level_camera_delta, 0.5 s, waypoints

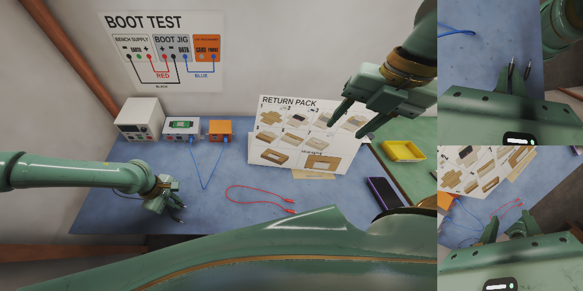R 292 248 225, 0 100 0, 82 0 -57, 50. L -149 557 130, 38 91 -12, -32 1 -95, 10. Base. Head -13 55. Camera 602, 0 82 57, 100 0 0

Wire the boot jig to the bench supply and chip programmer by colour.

R500500500 L475475546499471500490 B500500500
